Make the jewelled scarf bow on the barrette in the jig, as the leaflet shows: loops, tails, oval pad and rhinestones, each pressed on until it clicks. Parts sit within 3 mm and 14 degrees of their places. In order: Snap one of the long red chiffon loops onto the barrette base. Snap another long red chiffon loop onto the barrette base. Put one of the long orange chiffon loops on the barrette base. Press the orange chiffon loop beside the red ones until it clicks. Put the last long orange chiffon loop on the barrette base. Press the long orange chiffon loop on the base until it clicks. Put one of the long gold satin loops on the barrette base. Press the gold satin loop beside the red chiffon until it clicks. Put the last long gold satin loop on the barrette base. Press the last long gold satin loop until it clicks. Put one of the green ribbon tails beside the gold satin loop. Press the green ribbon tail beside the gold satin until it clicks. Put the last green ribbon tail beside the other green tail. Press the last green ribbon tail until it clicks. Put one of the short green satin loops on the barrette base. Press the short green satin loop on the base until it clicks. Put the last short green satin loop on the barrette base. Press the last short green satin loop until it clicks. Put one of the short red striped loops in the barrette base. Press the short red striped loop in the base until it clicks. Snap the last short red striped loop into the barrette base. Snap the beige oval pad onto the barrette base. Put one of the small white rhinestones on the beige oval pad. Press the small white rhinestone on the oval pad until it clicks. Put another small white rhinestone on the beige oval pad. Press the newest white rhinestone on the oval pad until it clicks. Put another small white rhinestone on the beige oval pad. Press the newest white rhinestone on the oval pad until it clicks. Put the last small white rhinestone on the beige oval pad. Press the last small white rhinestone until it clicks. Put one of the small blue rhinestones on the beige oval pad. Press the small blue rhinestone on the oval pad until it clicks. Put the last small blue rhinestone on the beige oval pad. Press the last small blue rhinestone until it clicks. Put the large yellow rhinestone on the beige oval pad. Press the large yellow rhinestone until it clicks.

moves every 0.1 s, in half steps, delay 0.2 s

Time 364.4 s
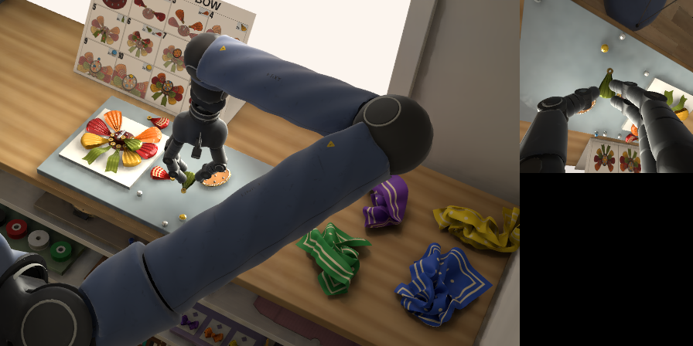C547 R496827563486599504402486511016t500477677i515514679m485518678e571709478

hold
R489496505500492500500
R480494511500484502500
R469492519500476500500
R462488525502468500500e473486537
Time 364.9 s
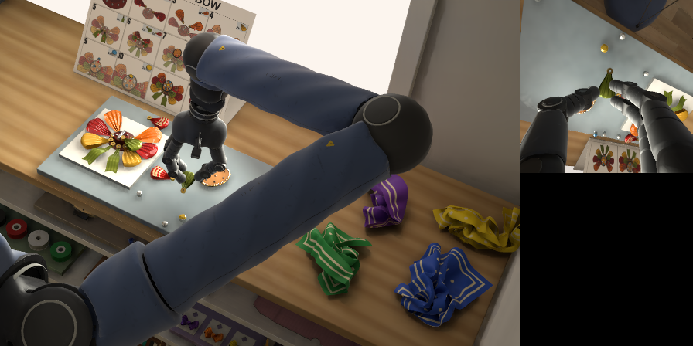C547 R494827564486599503401486507016t500477677i515514679m485518678e570709480

R457486528502464500500
R455488528500464502500
R456488530500462502500
R458488530502462502500e464484541
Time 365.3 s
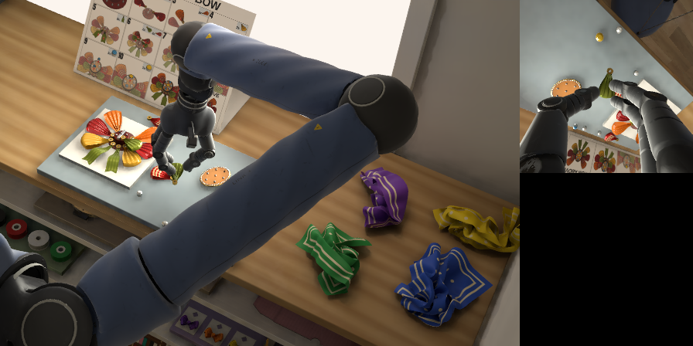C547 R487825569485599500402486484016t500477677i515514679m485518678e564705489

R457486528502464502500
R455484527502464502500
R455488528502464500500
R456492530502464500500
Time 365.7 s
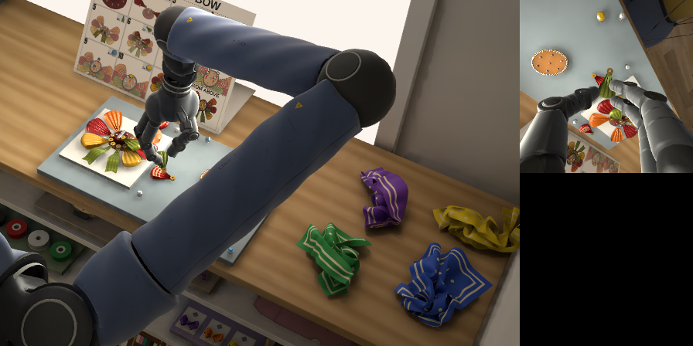C547 R478823576484599497411484458016t500477677i515514679m485518678e555701498

R456494532502464502500
R456496530502464502500e454488541
R455498528502462502500
R455498528502462500500
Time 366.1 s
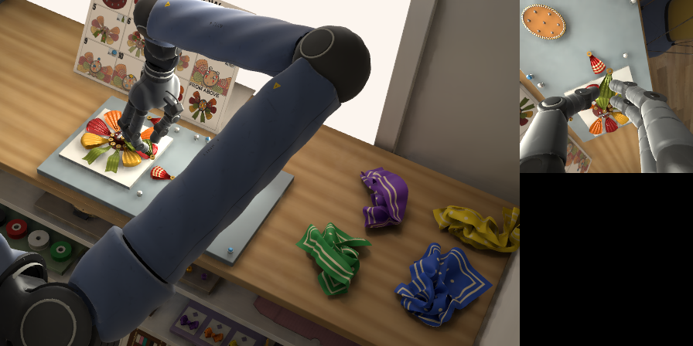C547 R469822582485599494426485435016t500477677i515514679m485518678e545698507

R457500528502464500500
R455502528502464502500
R455502528502464502500
R455500527502464500500
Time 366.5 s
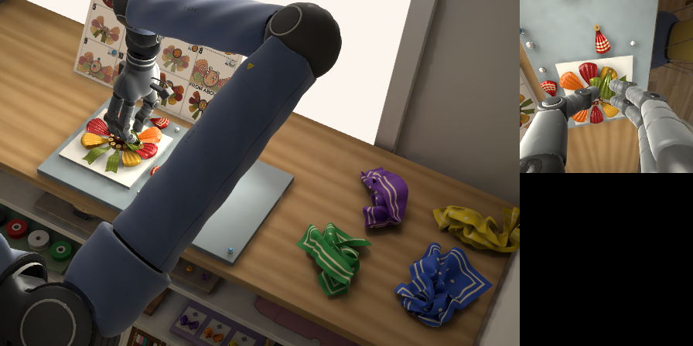C547 R460822589487599491447485417016t500477677i515514679m485518678e534696516

R453498529502464500500e435488537
R451498529502464502500
R453500529502464502500
R459504528502464500500
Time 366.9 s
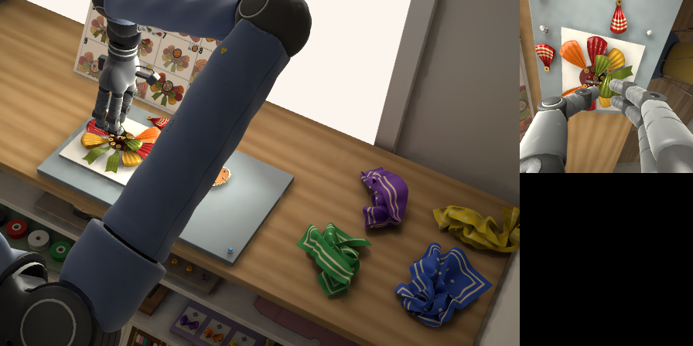C547 R450823595490599488472486405016t500477677i515514679m485518678e521694524

R469518519500472500500
R480530511500482500500
R491528506502490502500
R497518503
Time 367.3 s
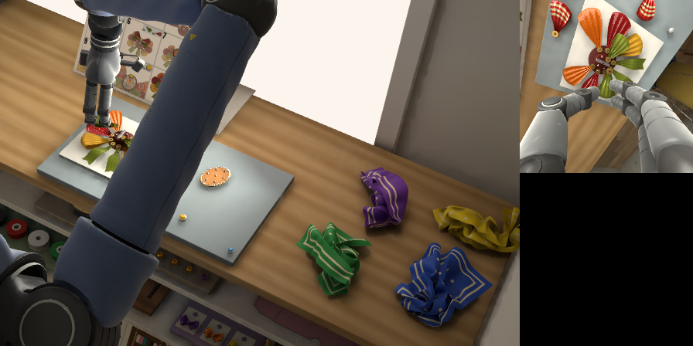C547 R443826600492599486494485401016t500477677i515514679m485518678e512695530

hold
hold
R496498499
hold
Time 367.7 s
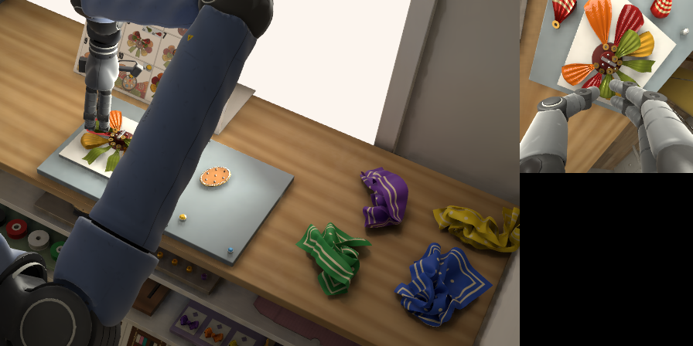C547 R443829601492599487498486401016t500477677i515514679m485518678e512696531

R498498498500498498500
hold
R498498500500500500500
R498500500
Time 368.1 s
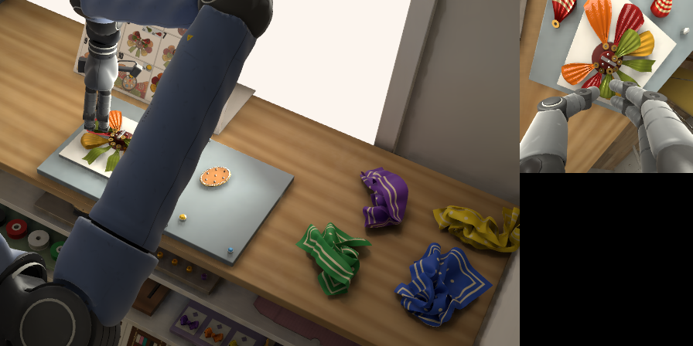C547 R442829601493599487498486401016t500477677i515514679m485518678e511696531

hold
hold
R498498498
hold
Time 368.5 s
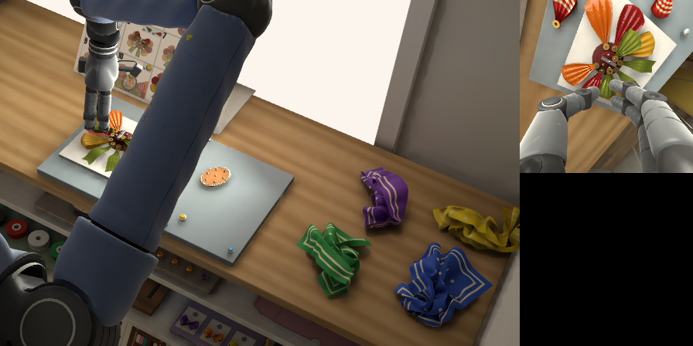C547 R443829601492599487498486401016t500477677i515514679m485518678e512696531

hold
R498500498
R500502498
R500502498
R500502498
hold
R498500498
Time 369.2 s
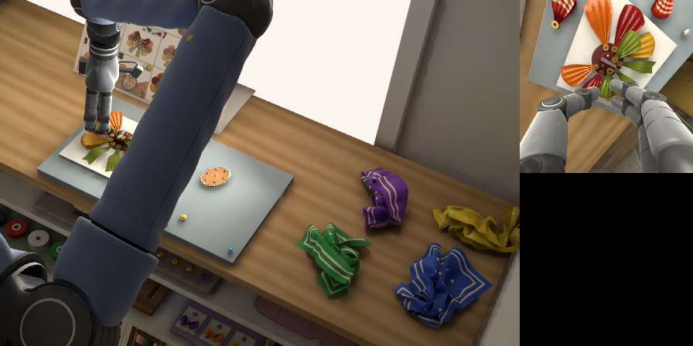C547 R443830601492599487498486401016t500477677i515514679m485518678e512697531

hold
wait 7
R500498498
hold
R500498500
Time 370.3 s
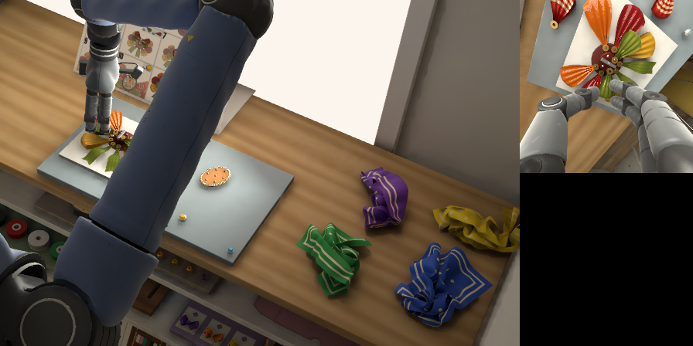C547 R443831601492599487498486401016t500477677i515514679m485518678e512697531

R500500500
hold
R498500498
R498500498
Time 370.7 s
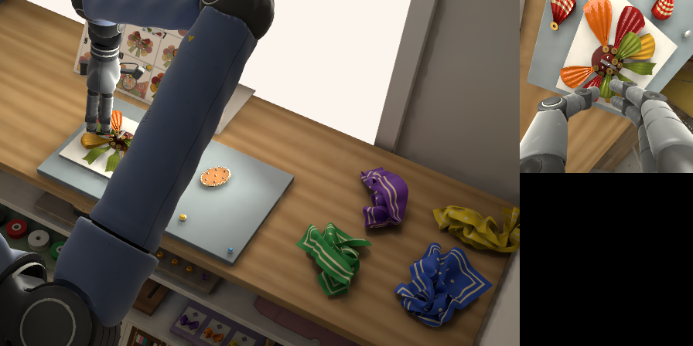C547 R444831601492599487498486401016t500477677i515514679m485518678e513697531

R498502498
hold
R496500501
R496500501
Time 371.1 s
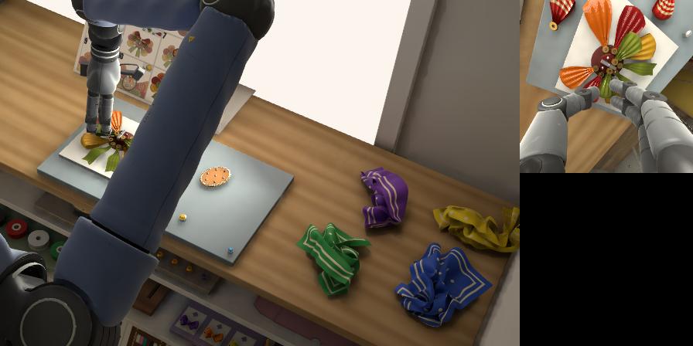C547 R444832601492599487498486401016t500477677i515514679m485518678e513697531

R498500498e493498504
hold
hold
R498498500500500500500
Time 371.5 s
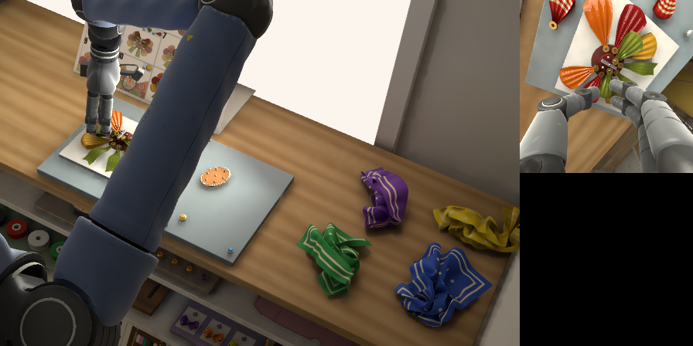C547 R443832601492599486498486401016t500477677i515514679m485518678e512696532

hold
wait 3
R496500499
hold
hold
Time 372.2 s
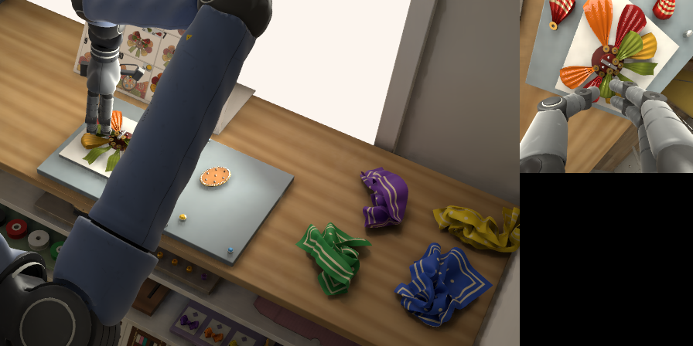C547 R443832601492599486498486401016t500477677i515514679m485518678e512697532

R498498498
hold
hold
hold
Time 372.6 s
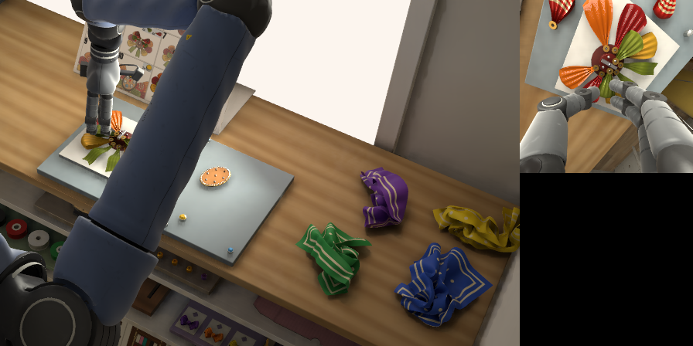C547 R443832601492599486498486401016t500477677i515514679m485518678e512697532

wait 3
Rt500498499i500499500m500499500
Ri500500501m500499500
Ri500501500m500501500
Rt500497500i500500499m500501500
Rt500496501i500500499
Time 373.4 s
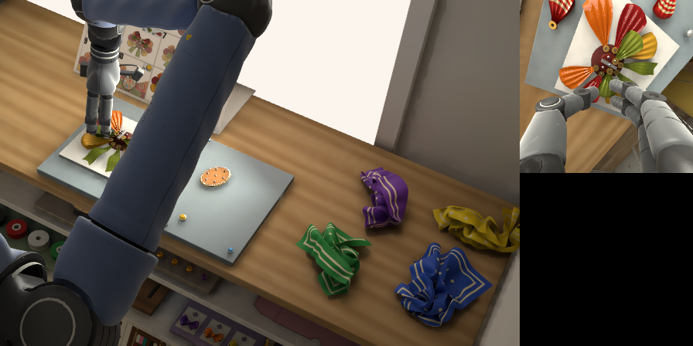C547 R443832601492599486498486401018t500476676i515514679m485518678e512697532

hold
hold
Rm500499500
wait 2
R498494498
R498492500
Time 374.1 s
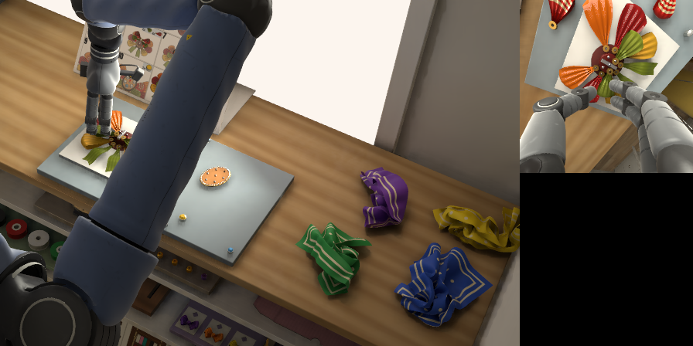C547 R443832601492599486498486401021t500472677i515514678m485518679e512697532

R502488502502500508500
R507488503503502514500
R513492503504502518500
R513496503504502520500
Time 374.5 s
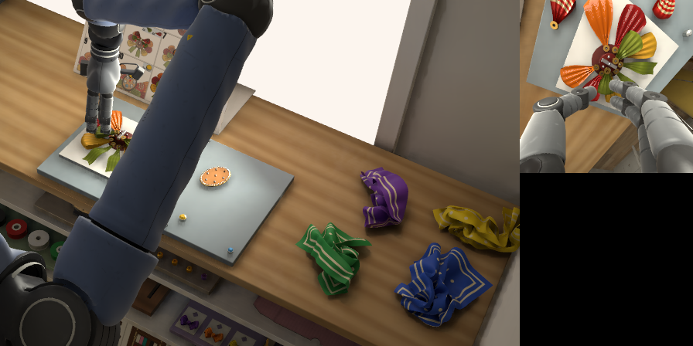C547 R444830601489599487498487401021t500472677i515514678m485518678e517697529

R511496502505502521500
R511494502505504521500
R511494504507504521500
R511496504507502521500
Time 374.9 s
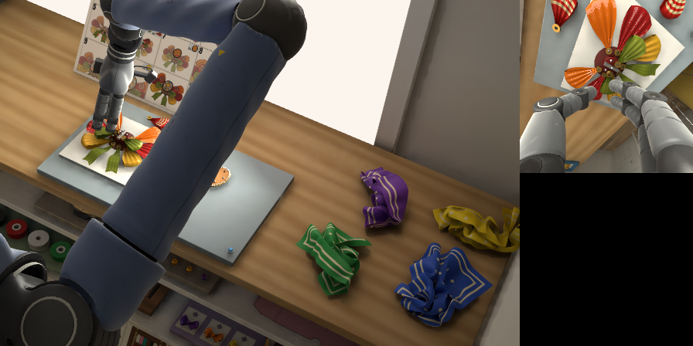C547 R446830602475596491498490401021t500472677i515514678m485518678e531704524

R509498502504502518500
R506500501503502512500
R500502500501500506500
R498502498
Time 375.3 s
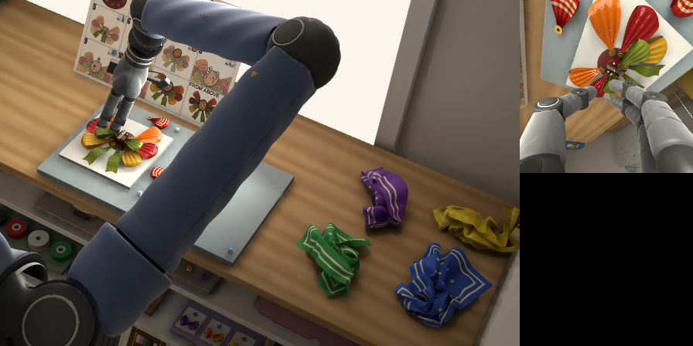C547 R449829603462592495497493400021t500472677i515514678m485518678e542710519

R498504498
R498504498
R498504500
hold
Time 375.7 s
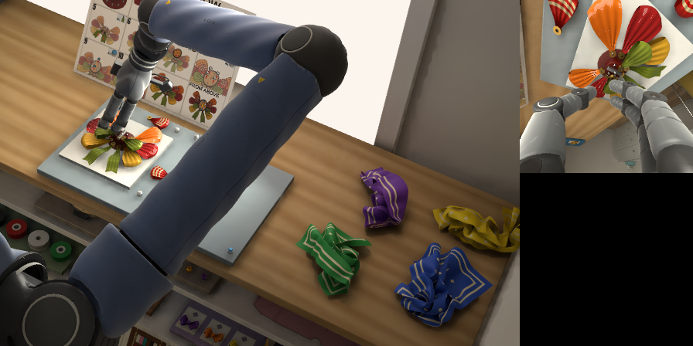C547 R449830603460592495498494400021t500472677i515514678m485518678e543712519

R498504498i500501501
R498504498
R498506498
hold
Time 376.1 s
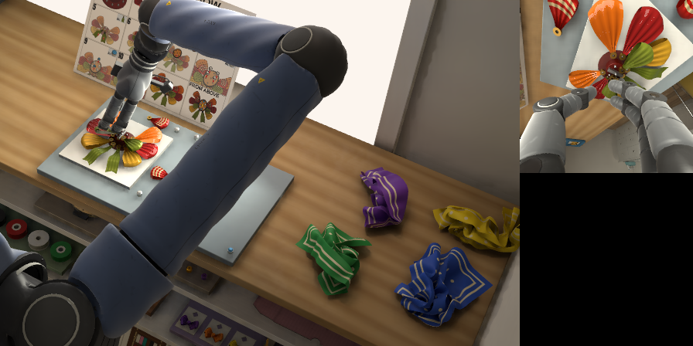C547 R449831603460592495498494400020t500472677i515511678m485518678e543712520

hold
hold
hold
hold
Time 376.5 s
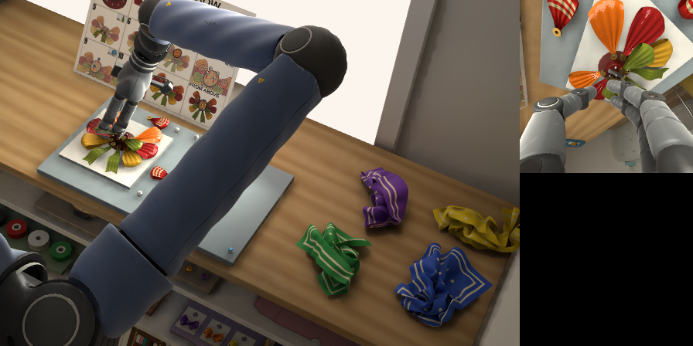C547 R449831603460592495498494400019t500472677i515509677m485518678e543712520

R498504498
hold
hold
R495502497
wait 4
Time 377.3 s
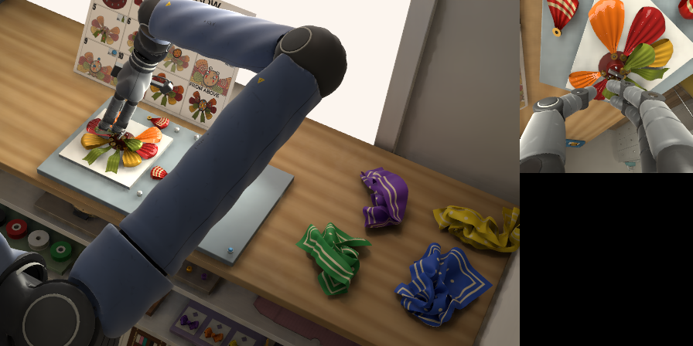C547 R449832603460592495498494400019t500472677i515509677m485518678e543712520

R497502497
R497500497
hold
R497500497
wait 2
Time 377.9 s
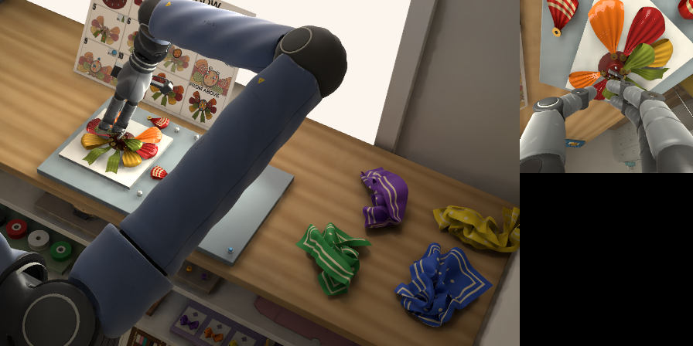C547 R449831603460592495498494400019t500472677i515509677m485518678e543712520

R497500497
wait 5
R497500497
R497500495
hold
R497500495
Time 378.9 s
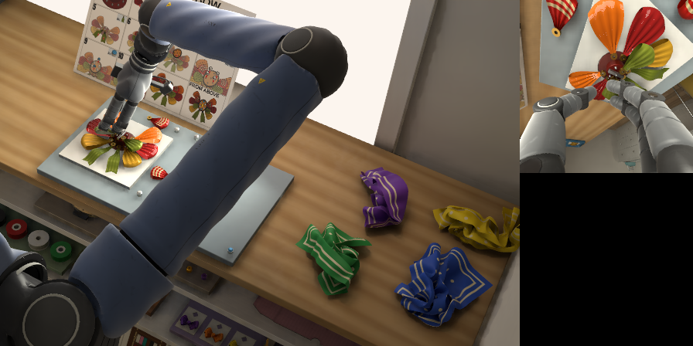C547 R449831603460592495498494400019t500472677i515509677m485518678e544712519

hold
hold
R497500495
hold
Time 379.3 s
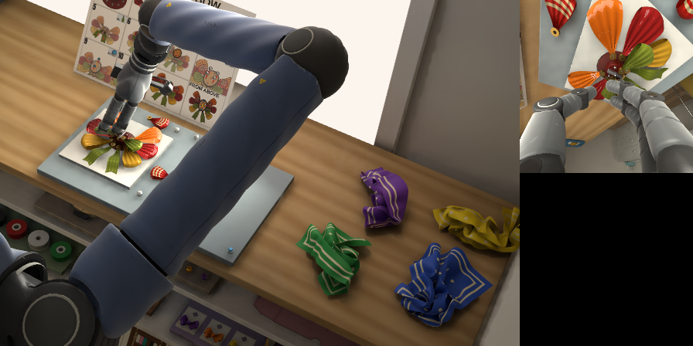C547 R449831602460592495498494400019t500472677i515508677m485518678e544712519

hold
R495500497
hold
hold
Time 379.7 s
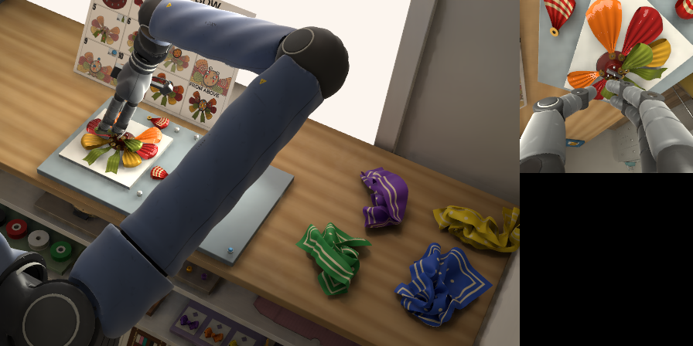C547 R449831602460592495498494400018t500472677i515508677m485518678e544712519

hold
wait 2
R498500498
hold
R496498501
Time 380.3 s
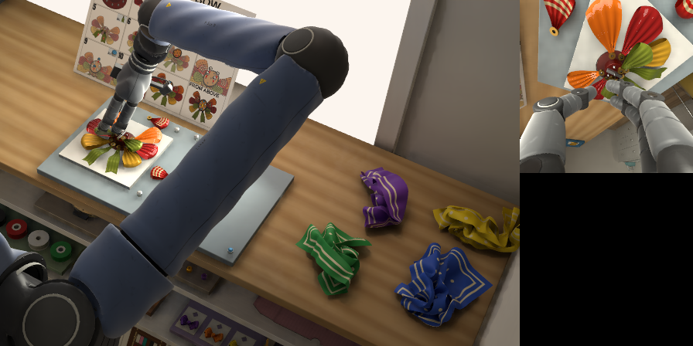C547 R449831602460592495498494400018t500472677i515508677m485518678e544712519

hold
R498498500
R498496500
hold
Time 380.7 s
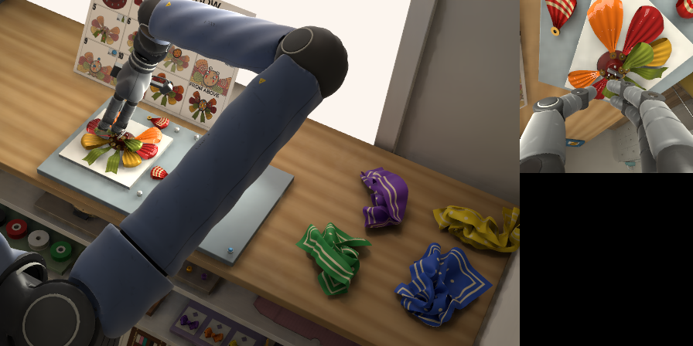C547 R449831603460592495498494400019t500472677i515510677m485518678e543712519

R496496501
R498496500
R498494500
R496494499
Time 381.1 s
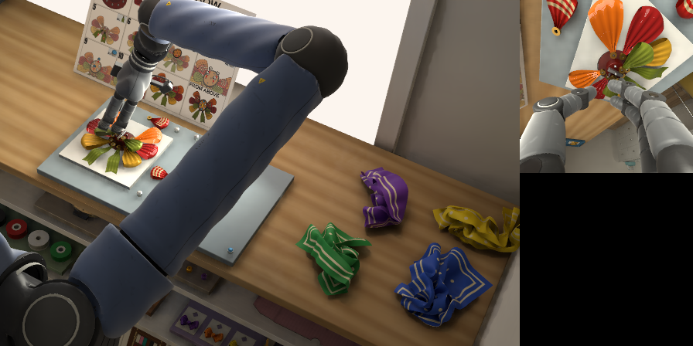C547 R449831603460592495498494400021t500472677i515512678m485518678e543712519

R496492499
R493490497
R491490498
R491490498e498496498
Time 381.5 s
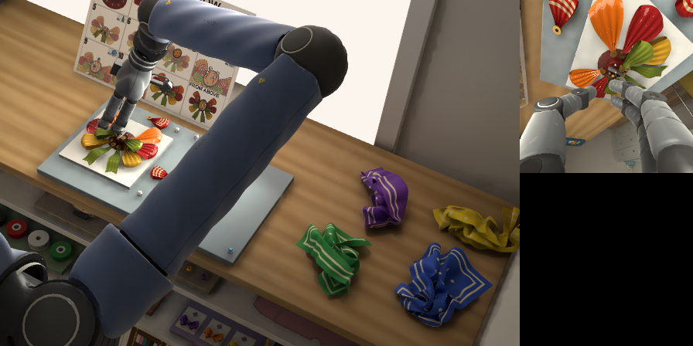C547 R449830603460592495498494400021t500472677i515514679m485518678e543711519

R491490498
hold
hold
hold
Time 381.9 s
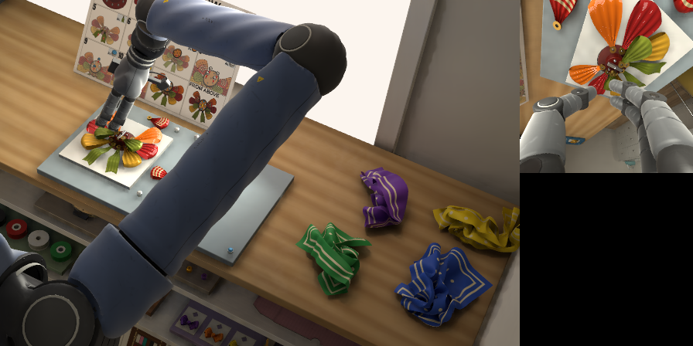C547 R447828602460592495498494400021t500472677i515514679m485518678e542710519

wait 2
Rt500502500i500508499m500509499
hold
Ri500509499m500510500
Ri500508500m500512500
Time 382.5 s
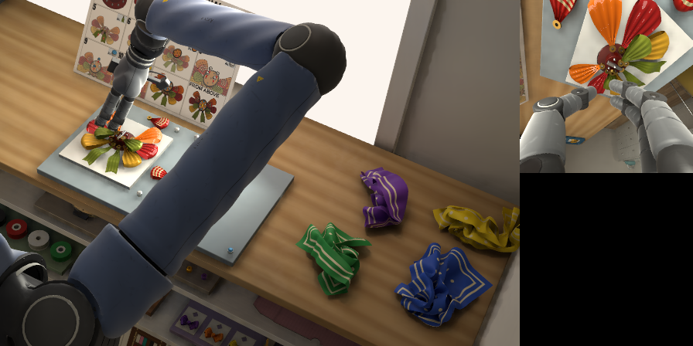C547 R447828602460592495498494400024t500473677i515517678m485521678e542710519

Rm500512500
Rm500512500
hold
hold
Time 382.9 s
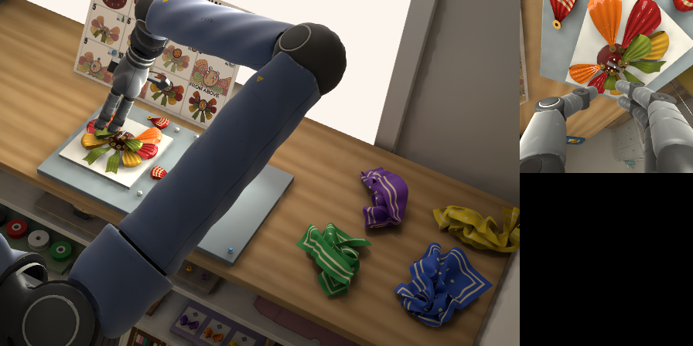C547 R447828602460592495498494400034t500474677i515526678m485535678e542710519

hold
R496498499500504500500
R495500497498508498500
R495502495495514497500
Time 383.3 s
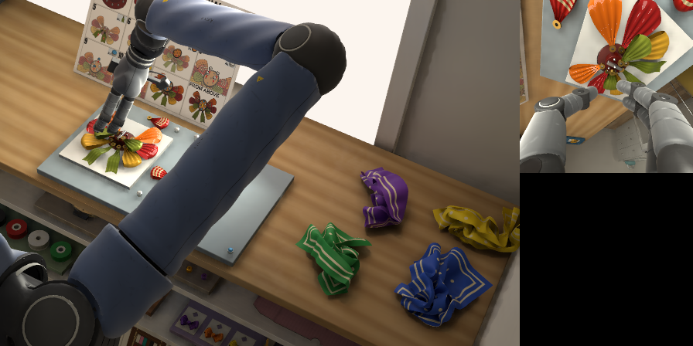C547 R447828603460592495496493400037t500474677i515526678m485540678e543710519

R494502493495518497500
R494502493493520497500
R494502493493520495500
R494506491493518495500
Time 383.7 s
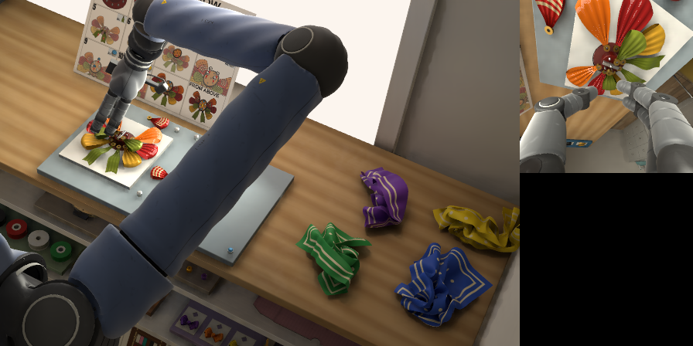C547 R447829601461592497484490402037t500474677i515526678m485540678e544712519

R494510491495516495500
R497512495495512497500e499506506
R497512497
R498512498
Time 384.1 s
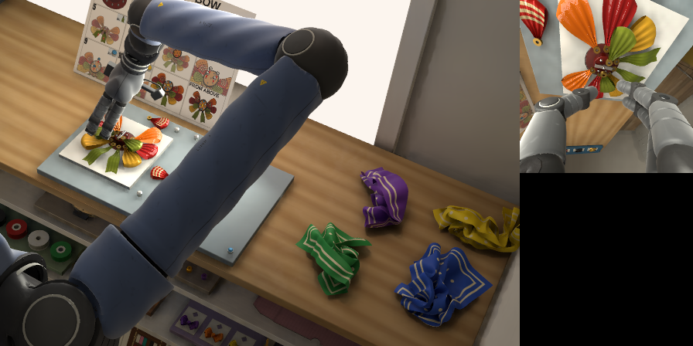C547 R446831600464593497472486405037t500474677i515526678m485540678e543713520

R498512500
R498506500
R496502499
R496500499
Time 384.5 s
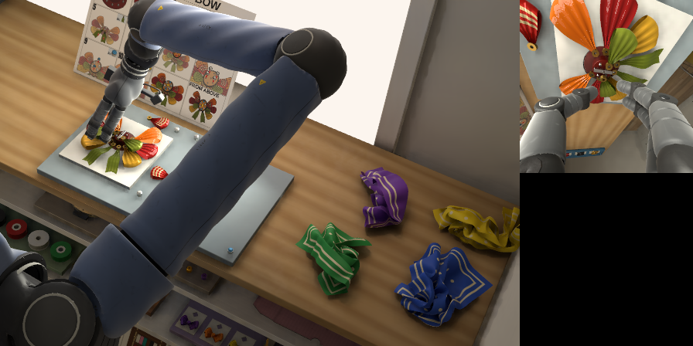C547 R446834600464593497472486405037t500474677i515526678m485540678e543714521

hold
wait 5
R498500500
hold
R498500500
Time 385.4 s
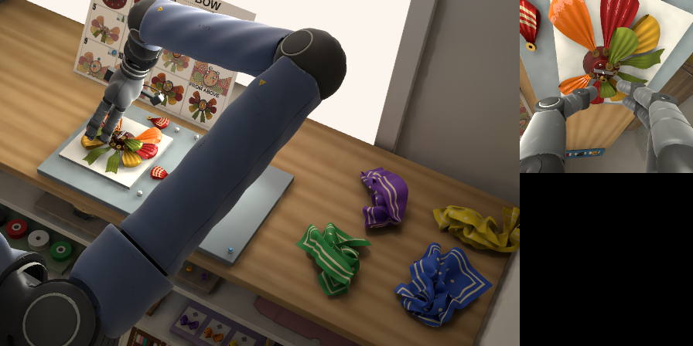C547 R446834600464593497472486405037t500474677i515526678m485540678e543714521

R498500498
R498502498
hold
R498500498
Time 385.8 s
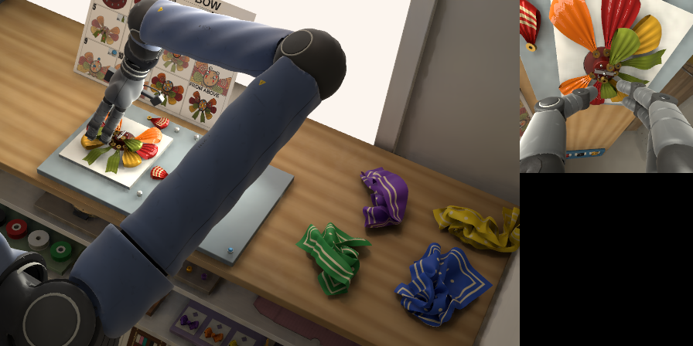C547 R446835600464593497472486405037t500474677i515526678m485540678e543715521

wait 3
Rt500502500i500498500
hold
hold
Rt500502500i500498500
hold
hold
Rt500502500i500498500
hold
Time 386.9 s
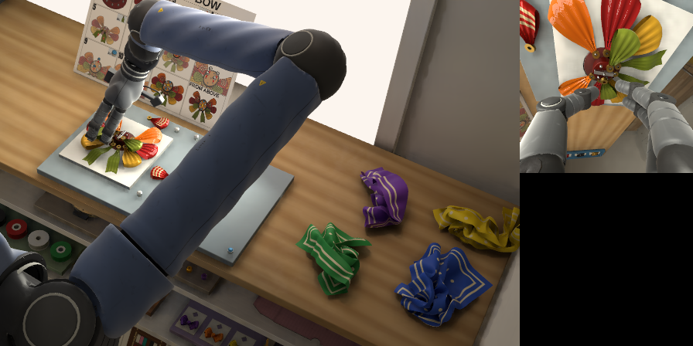C547 R446835600464593497472486405031t500478677i515523678m485540678e543715521

hold
Rt500502500i500498500
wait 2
Rt500502500i500498500
hold
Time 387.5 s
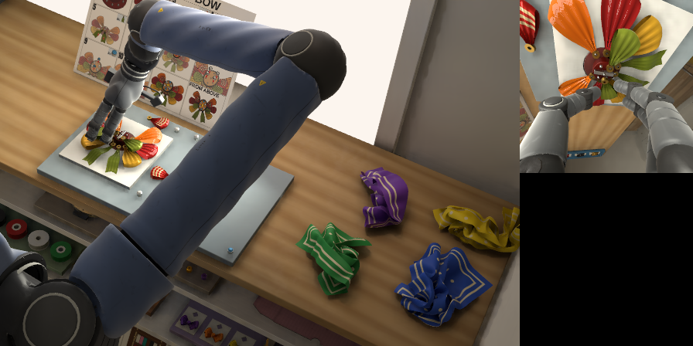C547 R446835600464593497472486405028t500480677i515521678m485540678e543715521

R498496498
Rt500502500i500498500
R498494498500502500500
R498492498500504502500
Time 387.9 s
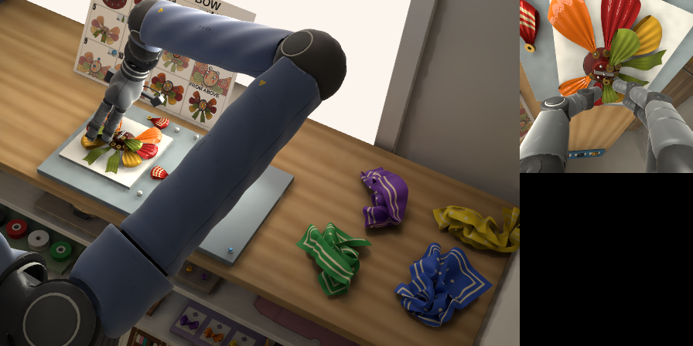C547 R446835600464593497472486405026t500481677i515520678m485540678e543715521

R500494498501506504500t500502500i500498500
R500496498501506506500
R500498498502506508500t500502500
R500498498502508508500t500502500
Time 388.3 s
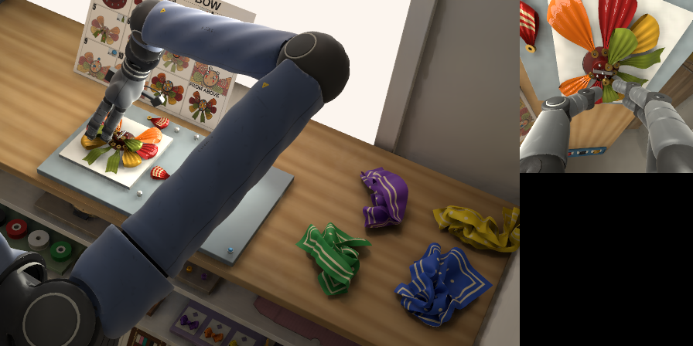C547 R447834600462592498469485406025t500482677i515519678m485540678e546716519

R500496498502508508500
R498496498503508505500t500502500
R500498498503508505500
R500498498501506506500
